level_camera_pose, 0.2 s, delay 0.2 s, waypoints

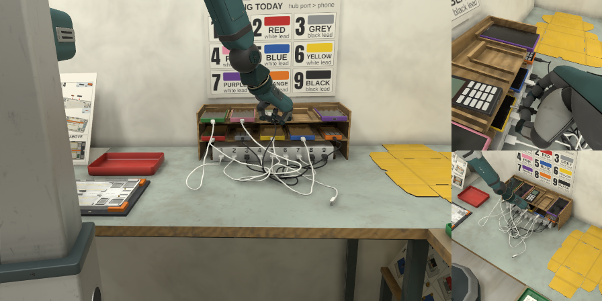R 126 234 1041, -15 83 54, 96 24 -10, 0, tips 16 36 107, 19 55 108, 6 45 62. Base. Camera 1178, -1 29 96, 100 3 0
R532558510485583554596524490000t500500500i500500500m500500500 B500500500

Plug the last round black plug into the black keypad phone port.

R532559513485582555596525490000t503520487i503482486m500499501 B501500500
